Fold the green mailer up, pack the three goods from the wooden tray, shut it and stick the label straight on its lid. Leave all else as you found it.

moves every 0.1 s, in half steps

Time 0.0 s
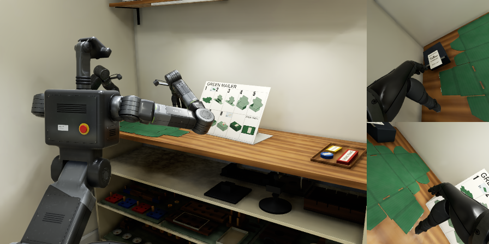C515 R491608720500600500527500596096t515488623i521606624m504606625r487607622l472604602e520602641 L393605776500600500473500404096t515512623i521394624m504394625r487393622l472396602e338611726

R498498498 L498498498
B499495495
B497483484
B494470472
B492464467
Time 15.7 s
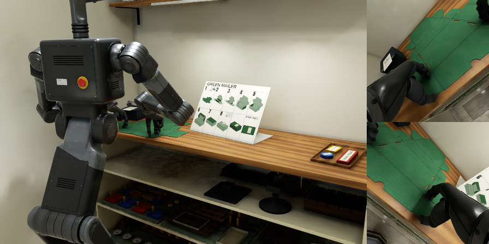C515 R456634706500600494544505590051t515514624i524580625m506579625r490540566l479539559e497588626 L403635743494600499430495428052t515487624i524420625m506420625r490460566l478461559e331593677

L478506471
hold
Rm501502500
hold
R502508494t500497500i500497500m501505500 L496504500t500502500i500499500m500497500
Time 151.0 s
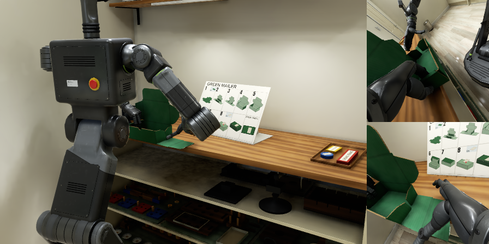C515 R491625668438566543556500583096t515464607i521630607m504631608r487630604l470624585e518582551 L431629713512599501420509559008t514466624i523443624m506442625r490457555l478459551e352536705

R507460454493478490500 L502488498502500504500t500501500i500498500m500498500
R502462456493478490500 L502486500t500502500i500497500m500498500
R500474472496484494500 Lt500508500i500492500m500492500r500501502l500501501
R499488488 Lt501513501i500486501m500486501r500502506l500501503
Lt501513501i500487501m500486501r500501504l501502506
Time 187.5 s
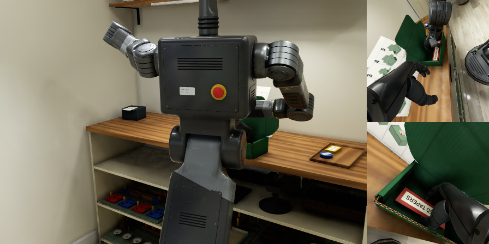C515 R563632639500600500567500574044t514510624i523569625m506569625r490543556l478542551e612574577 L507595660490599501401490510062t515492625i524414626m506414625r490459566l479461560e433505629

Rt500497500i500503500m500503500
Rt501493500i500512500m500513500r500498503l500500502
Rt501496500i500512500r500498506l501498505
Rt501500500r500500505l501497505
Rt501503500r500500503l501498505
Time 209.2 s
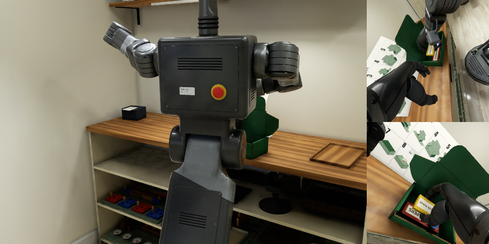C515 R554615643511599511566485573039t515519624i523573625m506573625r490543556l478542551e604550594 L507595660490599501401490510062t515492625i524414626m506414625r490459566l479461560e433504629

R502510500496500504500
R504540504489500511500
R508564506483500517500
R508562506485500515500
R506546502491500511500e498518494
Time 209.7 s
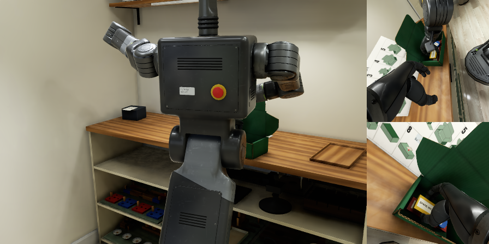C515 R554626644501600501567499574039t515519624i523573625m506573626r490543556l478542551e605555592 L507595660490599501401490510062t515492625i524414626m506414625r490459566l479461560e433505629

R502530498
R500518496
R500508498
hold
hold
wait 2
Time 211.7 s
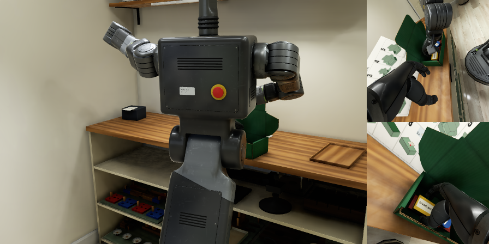C515 R554629644500600500567500574056t514511625i524582625m506583626r490541559l478540553e605557591 L507595660490599501401490510062t515492625i524414626m506414625r490459566l479461560e433505629

Rr500499503
R502486498504500502500t501500500i500501500r500500502l500500503 L488498505
R502470498508502506500r500500502l500500502 L469496516e467528488
R492466506515504509500l500500502 L453496523500498498500e455540482
R479474519517508511500m500499500r500500502 L447498523e453542479
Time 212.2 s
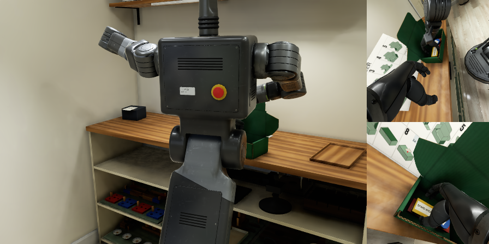C515 R553625646496600507568498573057t515511625i524583625m506583626r490540563l478539559e607556591 L501595664491600501401491509062t515492625i524414626m506414625r490459566l479461560e428509627

R469484526517508511500r500500502 L447498523500498498500e461538480
R471492526515508511500r500500502 L447498525500498498500e465536480
R475496521511506509500r500500502 L449496525500498498500e471528482
R481500517506502508500 L451496525500498498500e475528483
R489500511504500504500 L465496518
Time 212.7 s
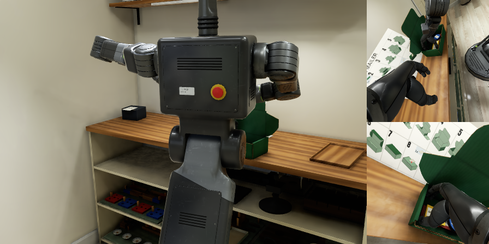C515 R547624652489598516572497569057t515511625i524583625m506583626r490540566l478540559e603557592 L489595670493600500401493508062t515492625i524414626m506414625r490459566l479461560e420517622

hold
R498498498
hold
hold
hold
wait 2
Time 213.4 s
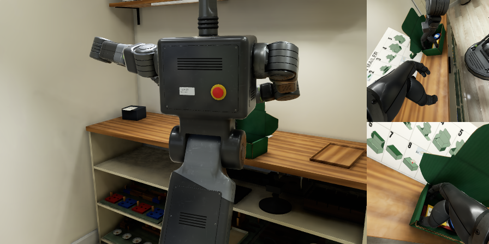C515 R546624652488598517572497569057t515511625i524583625m506583626r490540566l479540559e602558592 L486595671493600500401493508062t515492625i524414626m506414625r490459566l479461560e419518622

L502496496
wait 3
L504496498500500498500
L512494499502500496500
L526492501501500490500
L542488500503500484500
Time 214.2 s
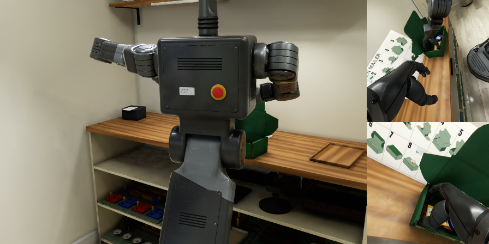C515 R546624652488598517572497569057t515511625i524583625m506583626r490540566l479540559e602558592 L490594671497600501400497508062t515492625i524414626m506414625r490459566l479461560e419518622

R502498498 L558484501503500478500
L572480502504500472500
L582472506504496464500
L591466509504492460500
L597458511504488456500
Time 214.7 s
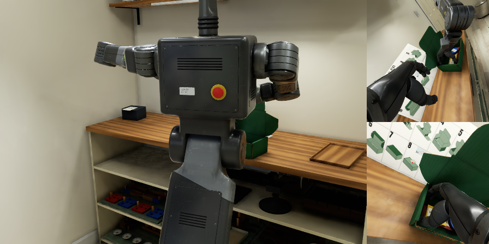C515 R546624652488598517572497569057t515511625i524583625m506583626r490540566l479540559e602558592 L508589673522598504403522505063t515492625i524414626m506414625r490459566l479461560e422523625

L599452515503484452500
L595448521501480450500
Ri500499501 L588444529499474448500
L576444536495466450500
L561450545491460452500
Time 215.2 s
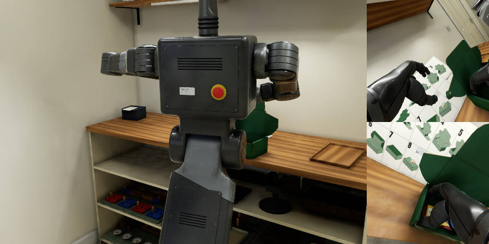C515 R546624652488598517572497569057t515511625i524582626m506583626r490540566l479540559e602558592 L534574682561578514424562484063t515492625i524414626m506414625r490459566l479461560e426534627

L543460550486454457500
L523476557478450461500
Ri501500500 L503494558470446468500
Ri501500499 L485518555465446474500
L471542548457450480500e507576474
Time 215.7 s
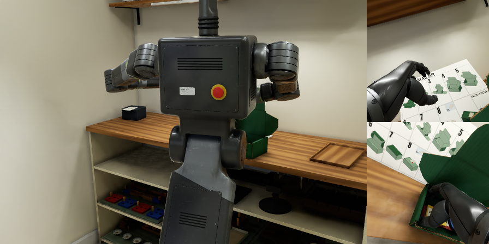C515 R546624652488598517572497569057t515511625i524582626m506583626r490540566l479540559e602558592 L537572696572564527459570442063t515492625i524414626m506414625r490459566l479461560e429551625

Ri500501499 L458566536449452487500e506578468
L447586521442458495500e504578460
L440596501442466503500e502574456
L439588483449478513500e500562456
L440578471459492524500e500552460
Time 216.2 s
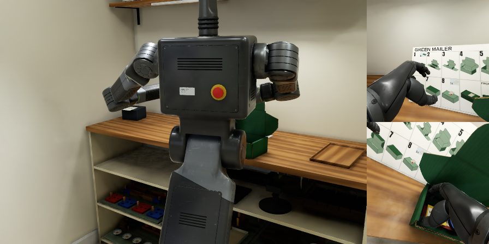C515 R546624652488598517572497569057t515511625i524583625m506583626r490540566l479540559e602558592 L524592699566573517481538410063t515492625i524414626m506414625r490459566l479461560e430568616

L444556465474508531500e500538468
L452534465488520537500e501524478
L458512468498528538500e501514488
L462500472504532536500e502508494
L467494476508534532500e502506498
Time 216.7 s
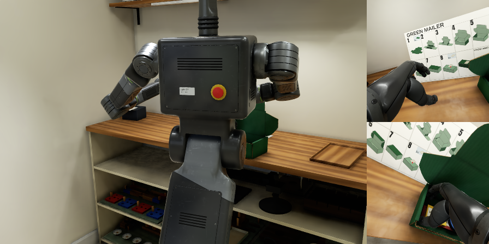C515 R546624652488598517572497569057t515511625i524583625m506583626r490540566l479540559e602558592 L510601690540592499455519413063t515492625i524414626m506414625r490459566l479461560e430575610

L469490478510536530500e504504500
L471488480510534528500e504502502
L473486481509532524500e504500502
Ri499500501 L477486483509528522500e502500502
L481488485509526518500e502500502
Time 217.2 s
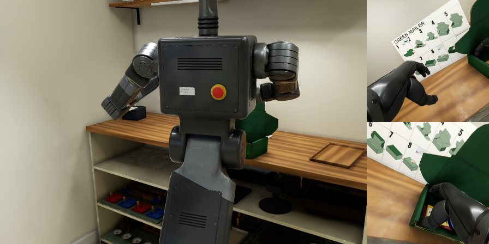C515 R546624652488598517572497569057t515511625i523583626m506583626r490540566l479540559e602558592 L502599686519598499430513430063t515492625i524414626m506414625r490459566l479461560e430575610

L485488489507522514500e502500502
Ri500499500 L487490491505518510500e502498502
L492492492504512506500e500500502
L496494494502506504500
L498496496
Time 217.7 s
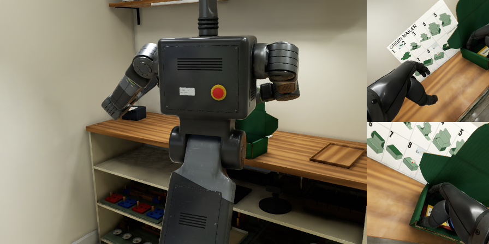C515 R546624652488598517572497569057t515511625i523582626m506583626r490540566l479540559e602558592 L499598684513599501421511439063t515492625i524414626m506414625r490459566l479461560e430575610

hold
hold
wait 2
B500501500
B501503500
B501505500
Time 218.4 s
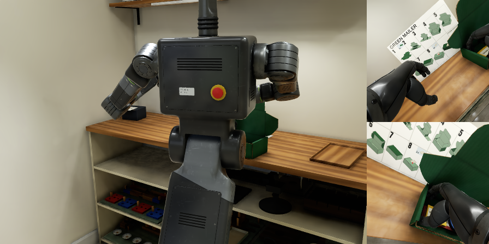C515 R546624653488598517572497569057t515511625i523582626m506583626r490540566l479540559e602558592 L498598685513599501421510439063t515492625i524414626m506414625r490459566l479461560e430575611

B501506500
B502507500
Ri501501500 B503508500
Ri501501499 B502509500
B502509500
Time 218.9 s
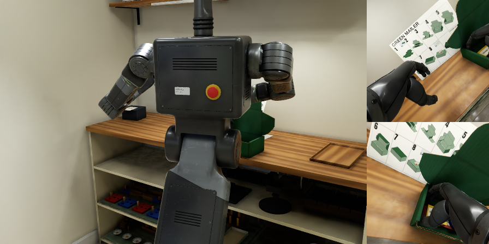C515 R542624656488598517572497569057t515511625i524583625m506583626r490540566l479540559e598558595 L495598687513599500421510439063t515492625i524414626m506414625r490459566l479461560e426575613

B502510500
B503510500
B503510500
B502509500
B502508500
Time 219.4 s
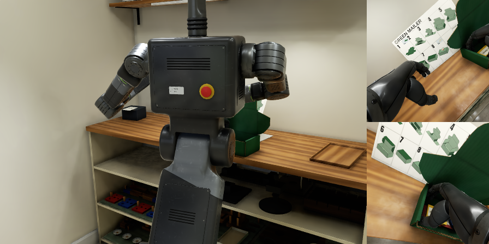C515 R537624659488598517572497569057t515511625i524583625m506583626r490540566l479540559e594558598 L490598691513599500421510439063t515492625i524414626m506414625r490459566l479461560e422575616

B502507500
Ri500499501 B501506500
B501505500
B501503500
B501502500
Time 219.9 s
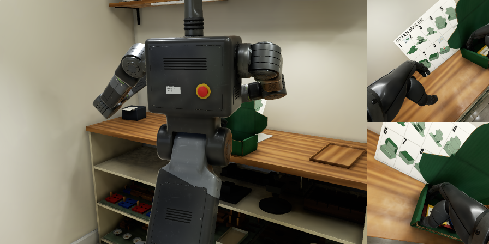C515 R535624660488598517572497569057t515511625i524583626m506583626r490540566l479540559e591558600 L488598692513599500421510439063t515492625i524414626m506414625r490459566l479461560e419575618

hold
B500501500
B500503500
B501505500
Rt500499499i500500499 B502506500
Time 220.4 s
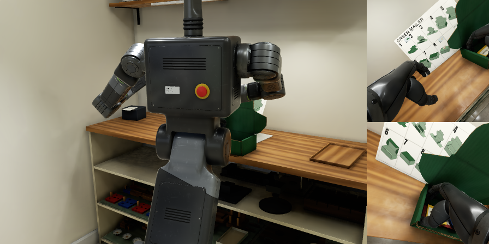C515 R534624661488598517572497569057t515511625i524582626m506583626r490540566l479540559e590558600 L487598693513599501421510439063t515492625i524414626m506414625r490459566l479461560e418575619

B502507500
B502508500
B502509500
Rt500500501 B502509500
Rt500501501 B502510500
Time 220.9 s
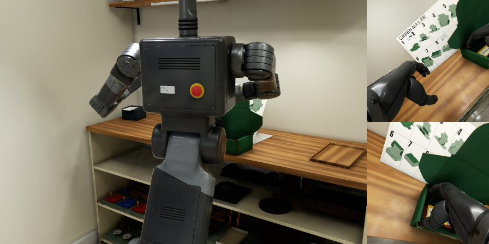C515 R530624664488598517572497569058t515510624i524582625m506583626r490540566l479540559e586558603 L483598696513599500421510439063t515492625i524414626m506414625r490459566l479461560e415575622

B503510500
B503509500
Ri500501501 B502509500
B502508500
B502507500
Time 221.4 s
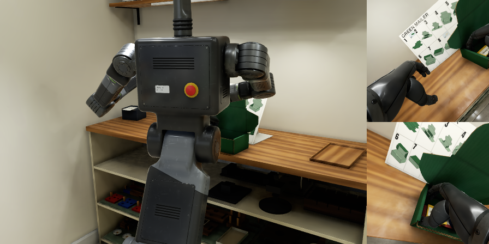C515 R526624667488598517572497569057t515511625i524583626m506583626r490540566l479540559e582558606 L478598699513599500421510439063t515492625i524414626m506414625r490459566l479461560e410575625

B501506500
B501505500
Ri500499500 B501503500
Rt501499500
B500501500
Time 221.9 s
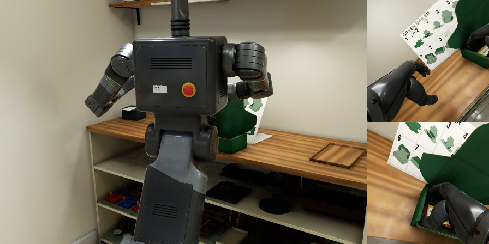C515 R524624668488598517572497569057t515511625i524583626m506583626r490540566l479540559e580558607 L477598700513599500421510439063t515492625i524414626m506414625r490459566l479461560e408575626

B500502500
B501503500
B501505500
B502506500
B502507500
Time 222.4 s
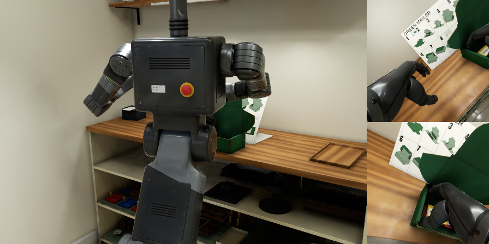C515 R522624669488598517572497569057t515511625i524583626m506583626r490540566l479540559e578558609 L475598701513599501421510439063t515492625i524414626m506414625r490459566l479461560e407575627

B502508500
B502509500
Ri500500499 B502510500
B502510500
B503510500
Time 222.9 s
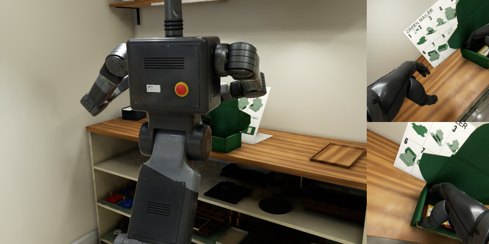C515 R518624672488598517572497569057t515511625i523583625m506583626r490540566l479540559e574558611 L470598704513599501421510439063t515492625i524414626m506414625r490459566l479461560e402575630

B503510500
B502509500
Ri500500501 B502508500
B502507500
B501505500
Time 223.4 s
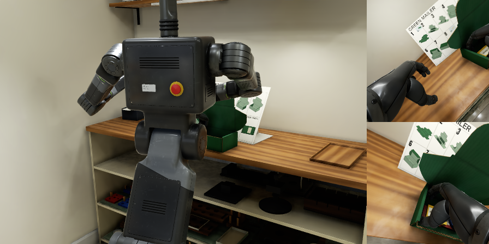C515 R514624675488598517572497569057t515511625i523583626m506583626r490540566l479540559e570558614 L467598707513599500421510439063t515492625i524414626m506414625r490459566l479461560e399575633

B501504500
B501503500
Ri501500500
B500501500
Rt500500499 B500502500
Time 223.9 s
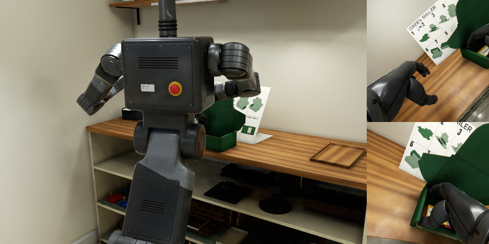C515 R513624676488598517572497569057t515511625i524583626m506583626r490540566l479540559e569558615 L466598708513599500421510439063t515492625i524414626m506414625r490459566l479461560e397575634

B501503500
Rt499500500i500500499 B501505500
B502507500
Rt500500501 B502508500
B502508500
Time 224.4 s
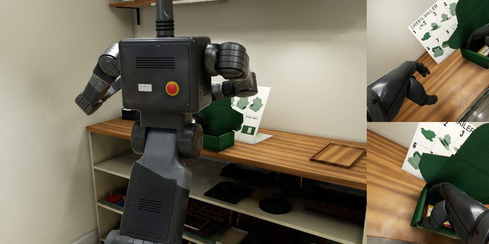C515 R510624678488598517572497569057t514511624i524583625m506583626r490540566l479540559e566558617 L463598710513599500421510439063t515492625i524414626m506414625r490459566l479461560e395575636

B502509500
Rt501500500 B503510500
B503510500
Ri500500501 B502509500
B502509500
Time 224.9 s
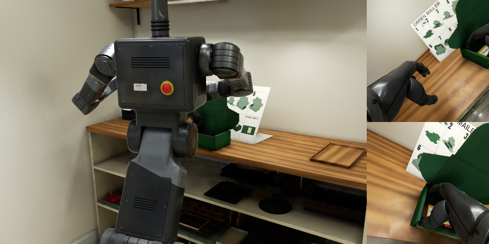C515 R506624681488598517572497569057t515511625i524583625m506583626r490540566l479540559e562558620 L458598713513599500421510439063t515492625i524414626m506414625r490459566l479461560e390575639

B502509500
B502508500
B502507500
B502506500
B501504500
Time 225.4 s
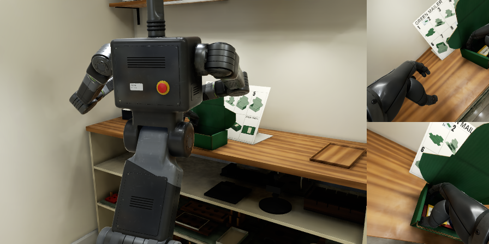C515 R503624683488598517572497569057t515511625i524583626m506583626r490540566l479540559e559558623 L455598715513599500421510439063t515492625i524414626m506414625r490459566l479461560e387575641

Ri500500499 B500502500
hold
B500501500
B501502500
B501504500
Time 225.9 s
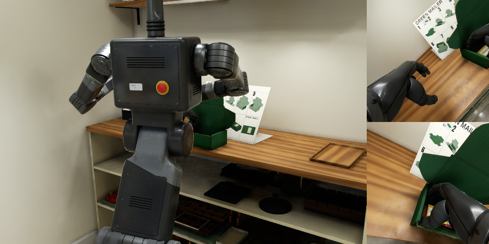C515 R502624683488598517572497569057t515511625i524583625m506583626r490540566l479540559e558558623 L455598715513599501421510439063t515492625i524414626m506414625r490459566l479461560e386575642

Ri500500501 B501505500
B502507500
B502508500
B502508500
B502509500
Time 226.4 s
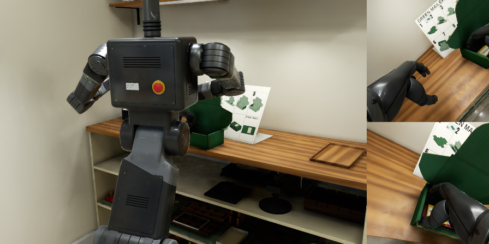C515 R498624686488598517572497569057t515511625i524583626m506583626r490540566l479540559e555558625 L451598718513599500421510439063t515492625i524414626m506414625r490459566l479461560e383575644

B503510500
B503510500
B502509500
Rt500500499 B502509500
Ri500500499 B502509500
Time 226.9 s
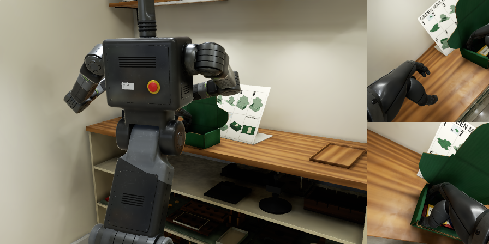C515 R494624689488598517572497569057t515511624i524583626m506583626r490540566l479540559e550558628 L447598721513599500421510439063t515492625i524414626m506414625r490459566l479461560e379575647

B502508500
B502507500
B502505500
Rt500500501 B501504500
Ri500500501
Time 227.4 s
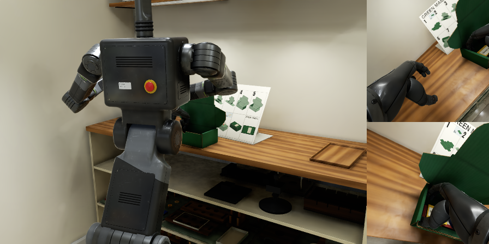C515 R491624691488598517572497569057t515511624i524583625m506583626r490540566l479540559e547558631 L444598723513599500421510439063t515492625i524414626m506414625r490459566l479461560e376575649

B500501500
B500501500
B501503500
B501504500
B501505500
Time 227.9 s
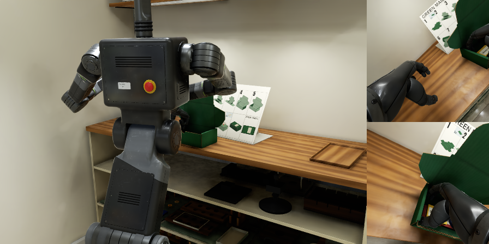C515 R491624692488598517572497569057t515511625i524583626m506583626r490540566l479540559e546558631 L443598723513599501421510439063t515492625i524414626m506414625r490459566l479461560e375575650

B502506500
B502508500
B502509500
Rt501500500 B502509500
B502509500
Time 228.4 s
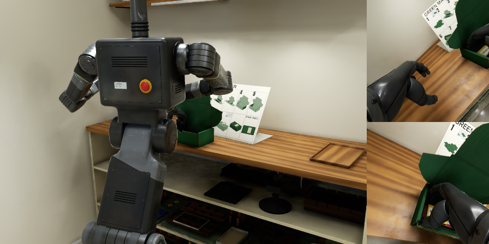C515 R486624695488598517572497569057t515511625i524583626m506583626r490540566l479540559e543558634 L439598726513599500421510439063t515492625i524414626m506414625r490459566l479461560e371575652

Ri500500499 B502510500
B503510500
B503509500
B502509500
Rt501499499 B502508500
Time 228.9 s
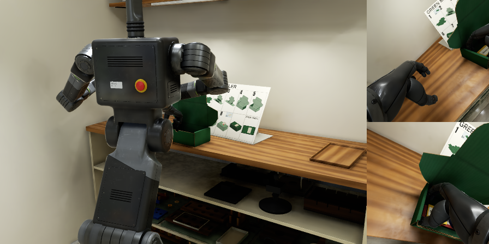C515 R482624697488598517572497569057t515511625i523583625m506583626r490540566l479540559e538558637 L435598729513599500421510439063t515492625i524414626m506414625r490459566l479461560e367575655

Ri500500501 B502506500
B501505500
B501504500
hold
Rt501500501 B500501500
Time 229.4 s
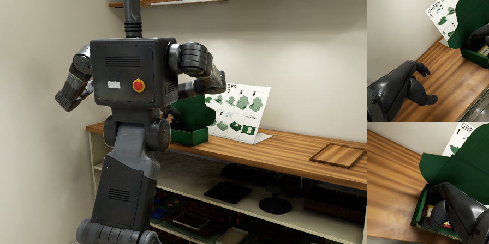C515 R480624699488598517572497569057t515510624i523583626m506583626r490540566l479540559e536558638 L433598731513599500421510439063t515492625i524414626m506414625r490459566l479461560e365575657

B500502500
B500503500
Ri501500499 B501504500
B502505500
B502506500
